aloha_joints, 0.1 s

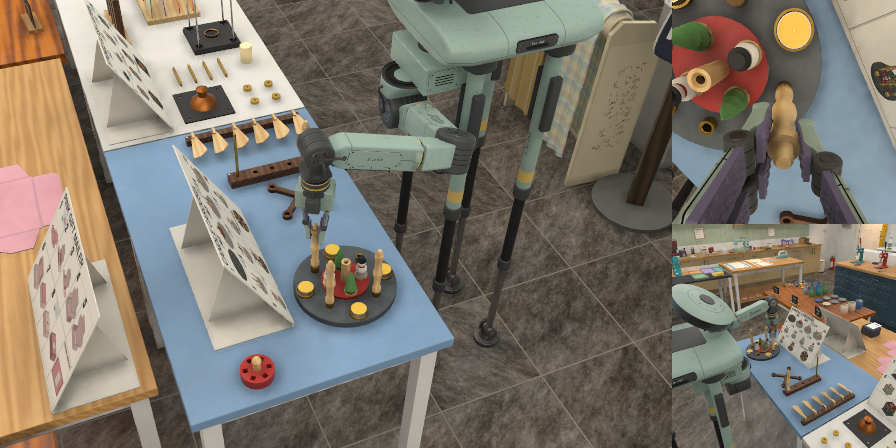R joints -88 107 74 88 73 106 116, 619 346 149, 0 0 -100, 86 -50 0, 18. Torso joints 617. Base. Camera 1093 1553 1430, -29 -66 -70, -92 38 2
[-1.531, 1.863, 1.298, 1.530, 1.279, 1.847, 2.019, 0.15, 0.617, 0.000, 0.000, 0.000]

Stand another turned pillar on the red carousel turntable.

[-1.532, 1.859, 1.301, 1.536, 1.282, 1.843, 2.017, 0.00, 0.617, 0.000, 0.000, 0.000]
